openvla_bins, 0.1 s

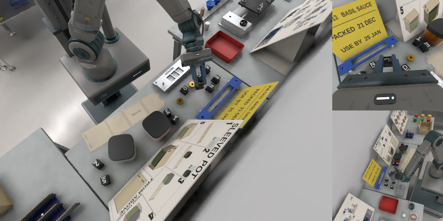R 136 -111 703, 22 95 23, -96 25 -11, 23. Camera 670, 1 -41 -91

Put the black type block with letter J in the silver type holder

119 118 132 127 140 154 0
